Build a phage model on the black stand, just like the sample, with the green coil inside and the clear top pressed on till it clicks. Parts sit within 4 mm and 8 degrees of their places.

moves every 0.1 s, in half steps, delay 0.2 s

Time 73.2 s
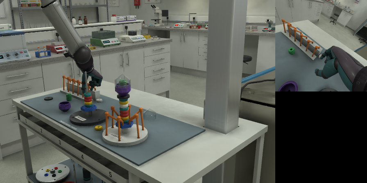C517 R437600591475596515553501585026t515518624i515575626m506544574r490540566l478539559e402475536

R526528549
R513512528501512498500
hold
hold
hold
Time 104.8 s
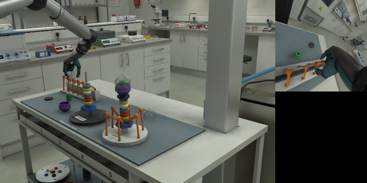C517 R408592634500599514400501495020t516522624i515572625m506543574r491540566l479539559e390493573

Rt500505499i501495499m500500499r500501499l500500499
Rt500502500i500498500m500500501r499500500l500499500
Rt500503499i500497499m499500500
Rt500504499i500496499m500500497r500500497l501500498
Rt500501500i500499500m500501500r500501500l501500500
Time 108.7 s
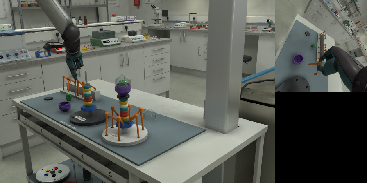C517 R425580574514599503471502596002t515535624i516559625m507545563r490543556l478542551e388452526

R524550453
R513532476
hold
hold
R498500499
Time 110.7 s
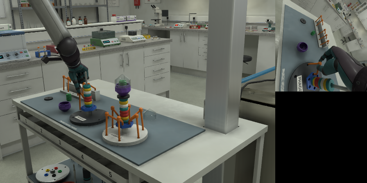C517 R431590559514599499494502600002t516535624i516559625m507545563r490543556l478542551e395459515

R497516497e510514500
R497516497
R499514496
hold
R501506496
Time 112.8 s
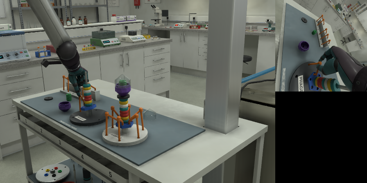C517 R431593559515599500493501600002t516535624i517560625m507545563r490543556l478542551e396461514

Rt500491500i500507499m500500502r500499502l500499501
Rt499492500i499507499m500499507r500500504l500499503
Ri499504500m500498508r500499504l500499504
Rm500499507r500498506l501497504
R500494498i499500500m500500505r500498505l501498503
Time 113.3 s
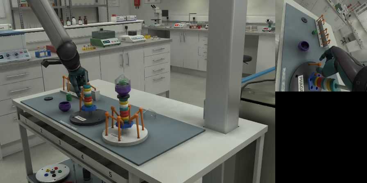C517 R431593558515599500493501600014t516526624i516568625m507544567r490543558l478541553e397461514

R501484496m500500502r500500503l501499504
R502464500500496500500m500501502r500500502
R501442512500490500500r500500502
R501438541500478500500
R502450578500460500500r500499501
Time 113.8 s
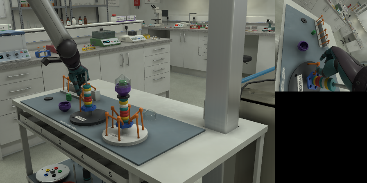C517 R432590558515599500492501600016t515525624i515568625m507543574r490541565l479539559e395460514

R503472608500446500500
R505488626500436502500
R505498632500432502500
R503502633500432502500e521558600
R501508633500432502500
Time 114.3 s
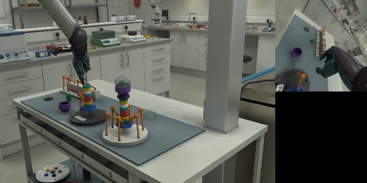C517 R433583576514599505463500593016t515525624i515568625m507544574r490540566l479539559e393458526

R501512633500432500500
R503522616500440500500
R504534585500456500500
R502536551500474500500
R499526523500486500500
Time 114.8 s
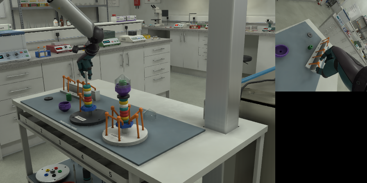C517 R433585602510599510426500567016t515525624i515568625m507544574r490540566l479539559e398471545

R500512508
hold
hold
hold
R498512499t500499500
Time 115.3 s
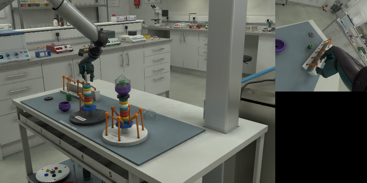C517 R434590607508599511420500560016t515525624i515568625m507544574r490540566l479539559e400479550

R496526499t500504500i501496500m499500499r500500499
R496534499t500502500i500498500m499500500r500500501
R496532501t500503500i500497500r500500499
R498520500t499499500i499501500r500500501
Rt500503499i500496499r500500499
Rt500499500i500501500r500500501
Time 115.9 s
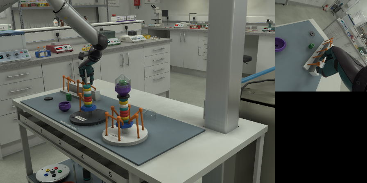C517 R433594607508599511420500560012t516528624i515566625m506544574r490540566l479539559e401482550

hold
hold
Rt500503500i500496500
Ri500496500
Ri500496500
Rt500503500i500496500
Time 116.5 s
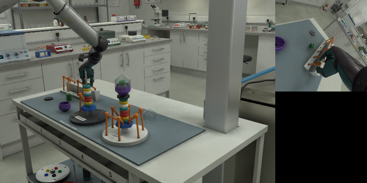C517 R433596607508599511420500560012t515528624i516566625m506544574r490540567l479539559e401483551

Ri500496500
Rt499502501i500495500
Rt499503500i500495500
Rt500504500i500499500
Rt501504499i501497499r500500499
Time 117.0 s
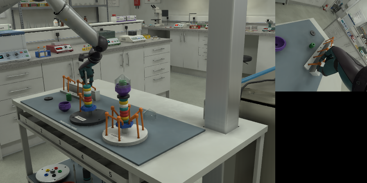C517 R433596607508599511420500560005t515532624i516559626m506544574r490540567l479539559e401483551

Rt501507498i501492497m500500498r500500497l500501498
R498492499t501510497i502488496m500500497l501500497
R497476497r500500497l501500497
R498454492500502500500t501511496i502488496m500500497r500500497l501500498
R496432484500504500500m500500497r500500497l500500498
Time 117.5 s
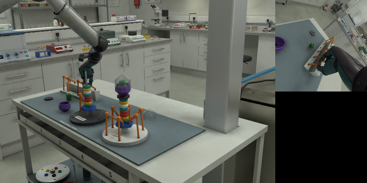C517 R433596607508599511420500560002t515534624i516557625m506544573r490540564l479539557e401483551

R492424459500510500500m500500497r500500497l500500498
R484428424500518500500e472414453
R478442390500524500500t501511497i502489496m501500497r500501497l500501498
R471454369500528500500
R471462361500530498500m500500497r500501498l500501498
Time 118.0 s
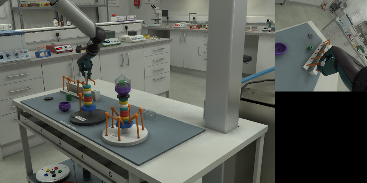C517 R433584602509599511423500564002t515534624i516557625m506544569r490540560l479539554e398472546

R469468359498532499500
R469472359498534499500m500500497r499501498l500501499
R468474357498532500500
R472480357500532500500e463452429
R476492356500532500500r500502499
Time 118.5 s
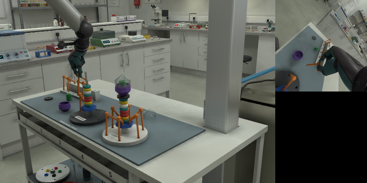C517 R427576576512599508438501578002t515534624i516557625m506545565r490541557l478541552e391456530

R485520368500532500500
R496556388498528500500
R510580420498520500500
R516588455
R516570480
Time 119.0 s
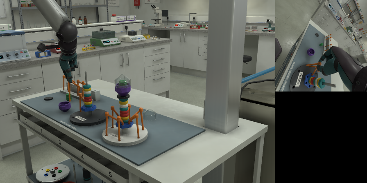C517 R424577549514599505456501590002t515534624i516557625m507545563r490543556l478541551e387450516

R509542494
hold
hold
R498500500
hold
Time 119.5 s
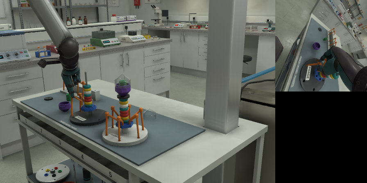C517 R426590543514599504460502592002t515534624i516557625m507545563r490543556l478541551e395459512

hold
R500500500503498497500
R500502500506498499500
R500506500508496498500
R498508500508496498500
R498514500
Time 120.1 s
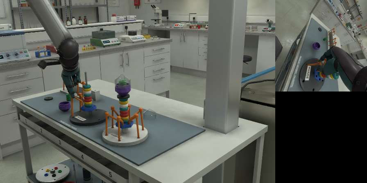C517 R427590543514599506460501592002t515534624i516557625m507545563r490543556l478541551e395460511

R496516501504498499500
R498518500
R498518500
hold
R498508499
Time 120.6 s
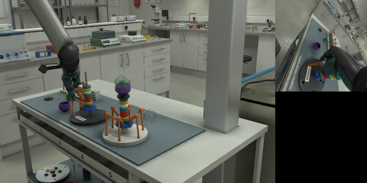C517 R427593543515598509458498591002t515534624i516557625m507545563r490543556l478541551e397463509

Re502502508
hold
hold
Rt502511497
hold
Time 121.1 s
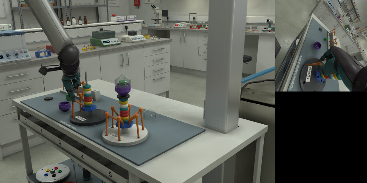C517 R427594543515598509458498591002t515534624i516557625m507545563r490543556l478541551e398464509

R498498499
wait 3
Rt501507498i501494498
Rt500501500i500499500
Rt500498500i500502500
R498500500t500496500i500503500
Rt500492500i499509500m500500502r500499501l500499501
Rt500492500i499510500m500498504r500499502l500499504
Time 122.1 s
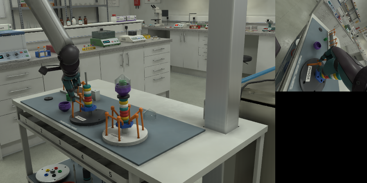C517 R427594543515598509458498591005t515532624i516559626m507545563r490543556l478541551e398464509

Rt500496500i499507500m500499507r500498506l500499503
Rm500500505r500499504l501499506
R498492499m500500506r500499507l501499504
R498478499r500499505l501499504
R495458505r500499503
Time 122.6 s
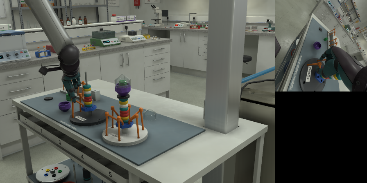C517 R427594543515598509458498591016t515525624i515569626m507543570r490541561l478540557e398464509

R489438523500498498500m499501501r500500501
R479432550500496498500
R467446588501492498500
R457468615501490498500m500500501
R453488632501488496500e489488558
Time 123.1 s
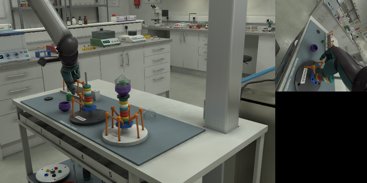C517 R425585548516598509457498590016t515525624i515569626m506544573r490540566l479539560e393458511

R450496637503488495500e494494561
R450500637503488495500
R450500637503490495500
R450502637503490495500
R451502639503488493500
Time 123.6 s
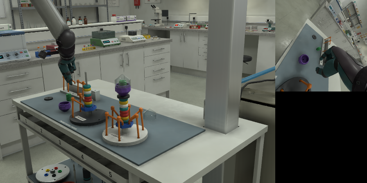C517 R417583574517598512450498587016t515525624i515569626m506543574r490540566l479539560e390454522

R451504639503488493500
R449504641503488495500e496520579
R451504641503488495500e493522582
R451504639503488495500e489524585
R452502637503488495500e485524584
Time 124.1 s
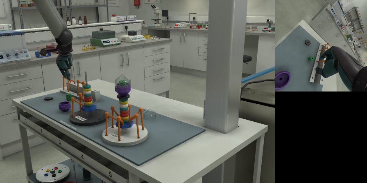C517 R408584602520597514443499583016t515525624i515569626m506543574r490540566l479539560e390457535

R450502635505490495500e481526585
R450500635505490495500
R448502636505488495500
R448504636503488495500
R451512625503488495500
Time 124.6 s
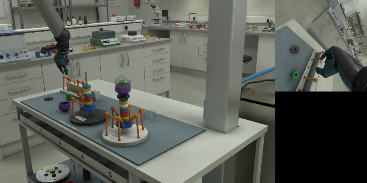C517 R398585629521596517437500578016t515525624i515569626m506543574r490540566l479539560e387462552

R464526599
R475534568503494497500
R487526534
hold
hold
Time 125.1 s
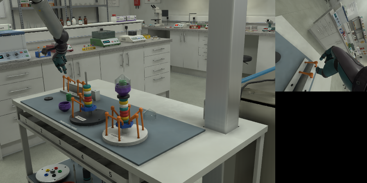C517 R391589651523595520432501574016t515525624i515569626m506543574r490540566l479539560e382470568

R500500498
hold
Rt500502500i500498500
R500508498t500503500i500495499
R500520498t500502500i500498500
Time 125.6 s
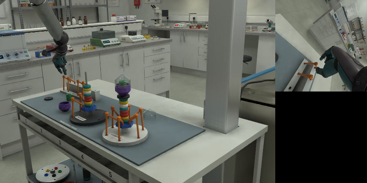C517 R390590652523595521432500573016t515525624i515569626m506543574r490540566l479539560e383472569

R500530500t500503499i500496499
R502532500t499500500i500501500
R502522500e503520512
Re500510508
hold
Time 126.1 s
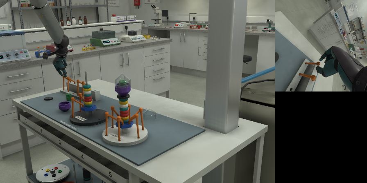C517 R391595652523595521432500573011t515528624i516566625m506543574r490540566l479539560e384475570

R499500496
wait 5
R501498496
hold
hold
hold
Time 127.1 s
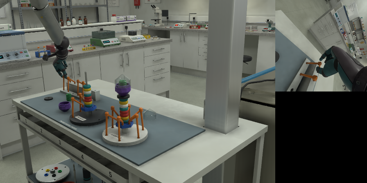C517 R391596652523595521432500573013t515527624i516567625m506543574r490540566l479539560e384476571

R499498496t500503500i499498500
Rt500504500i499496500
Rt500504500i500496500
Rt500504500i500495500
Rt500504500i500495500
Rt500504500i500495500
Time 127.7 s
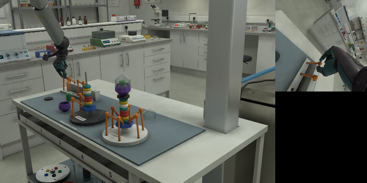C517 R391596652523595521432500573008t515531624i515564625m506543574r490540566l479539560e384476571

Rt500501500
Rt501503499i501496499m500500499
Rt501508497i501492497m500500497r500500498l500501498
Rt501511496i502489496r500500497l501500497
Ri502490496m500500497r500500497l501500497
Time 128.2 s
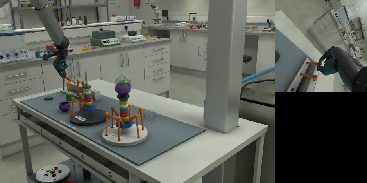C517 R391596652523595521432500573003t515533624i516559626m506543574r490540566l479539560e384476570

Rt501511497m500500497r500500497l501500497
R500496498m500500497r500500497
R500486498i501490497m500500497r500500497l500500498
R500470498m500500497r500500497l500500498
R499444496500502500500
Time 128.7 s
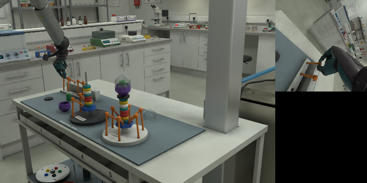C517 R391596652523595521432500573002t515534624i516558625m506544569r490540561l479539555e384476571

R501418494500504500500m500500497r500501498l500501498
R509408475500518500500
R518410453498536499500m500500497
R527432430498554499500m500501498r499501499l500501499
R531458415495566497500e492438432
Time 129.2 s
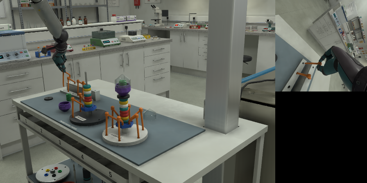C517 R391585651523595520434500575002t515534624i516559625m506544565r490541558l479540552e381468568

R534482408493572497500e514460427
R536496407489574496500r500501499l500501499e535480422
R538500407487574497500e549498419
R542504406487572499500e545504430
R544504407487572499500e527500448
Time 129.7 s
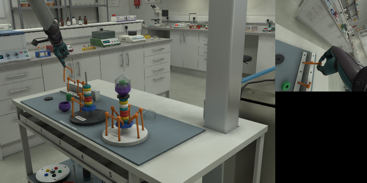C517 R397577636530595506471503596002t515534624i516559625m506545563r490542556l478541551e381456554

R547504413488572501500t501509497i502491497r500501500
R548502417490574500500t501510497i502490497
R551502418492574502500t501511497
R557500419494576501500i501489496
R560500416496574501500e501494485
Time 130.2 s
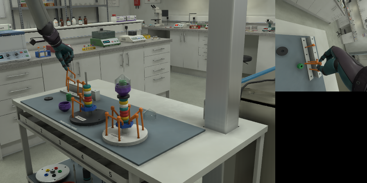C517 R406578618527595483520512597002t515535624i516559625m506545563r490543556l478542551e386456543

R562500415498574499500t501508498i501491497e505498485
R564502413501574498500i501493498
R565502417503574495500t502505499i501496499l501500501
R568502420504574493500m500500501r500499501l501499502
R568500422504574493500m500499502r500499502
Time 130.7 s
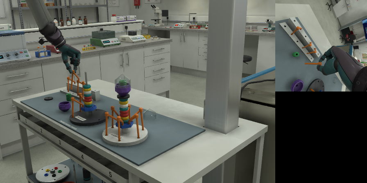C517 R417578601514594470565514575002t515534624i516558625m506545563r490543556l478542551e386454540

R570500424504574491500m500499503r500499502l500499502
R570498424504574489500
R572500423504574489500
R574502423502574489500
R574506423500574490500
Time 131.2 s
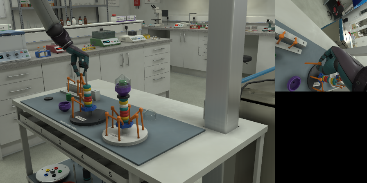C517 R431578586503595469594508534002t515534624i516559626m506544566r490542558l478541553e388455539

R571524417498570492500
R565540411499566494500
R544558416499550496500
R523562431500532498500
R504550458
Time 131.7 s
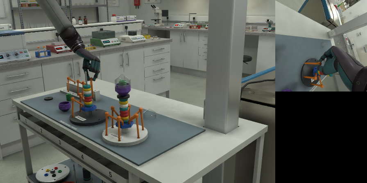C517 R445581571493595470599502485002t516534624i516559626m506544566r490542559l478541553e393461539

R499528478
hold
hold
hold
hold
